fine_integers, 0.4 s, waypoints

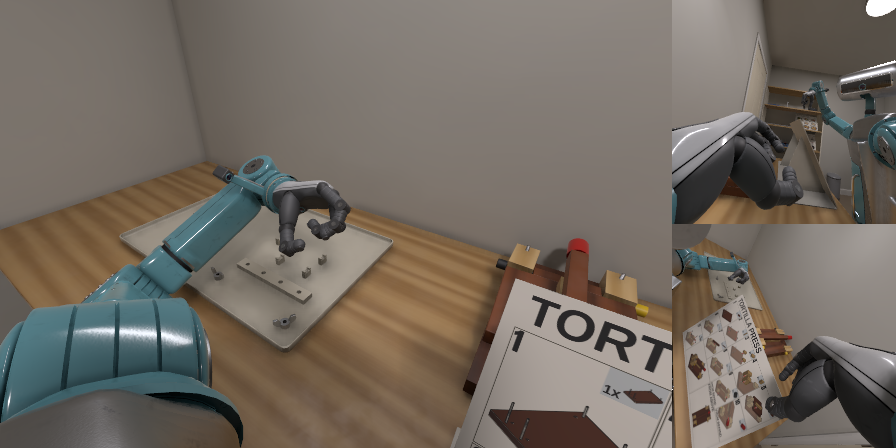R 420 -200 383, 0 0 -100, 50 87 0, 17, tips 15 24 124, 15 69 125, 7 44 74. L 301 372 177, -36 -85 -37, -67 52 -53, 14, tips 17 -27 106, 18 -67 108, 6 -44 74. Base. Head 60 31. Camera 164 78 408, 43 74 -52, 87 -50 0
41960,-19989,38313,-8103,-30350,9,1709,1512,2436,12413,1495,6935,12525,662,4356,7384,30148,37229,17722,5876,-20602,11274,1375,1736,-2668,10619,1752,-6731,10758,644,-4355,7416,0,0,0,10482,5445

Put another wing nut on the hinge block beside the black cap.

41929,-20001,38350,-8110,-30360,19,1739,1523,2430,12414,1509,6967,12548,658,4356,7393,25783,44249,13472,12792,-17540,7605,1367,1763,-2731,10640,1755,-6688,10750,644,-4356,7426,-11,13,3,10476,5446
